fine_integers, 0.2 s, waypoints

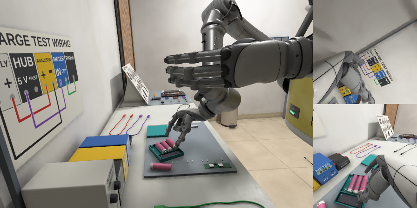R 572 30 53, 54 30 -79, 47 -88 -1, 44, tips 12 10 134, 16 91 135, 7 48 68, -11 47 60. L 510 268 347, 75 -66 2, -66 -74 16, 104, tips 9 10 133, 25 -112 135, 6 -113 135, -11 -113 131. Base. Camera 535 641 364, 14 -95 -28, -99 -13 -6
57204,3025,5303,-27384,-6803,-9355,4366,1186,972,13428,1632,9103,13544,708,4813,6799,-1086,4699,6033,51012,26809,34652,17782,-5184,17114,10370,877,990,13310,2492,-11247,13484,649,-11253,13532,-1138,-11327,13128,0,0,0

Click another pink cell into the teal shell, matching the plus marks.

57269,3022,5505,-27388,-6798,-9350,4558,1199,850,13426,1632,9403,13544,708,4713,7199,-1086,4499,6333,51037,26813,34639,17785,-5192,17120,10370,877,987,13310,2492,-11248,13484,649,-11251,13532,-1138,-11326,13128,2,7,0
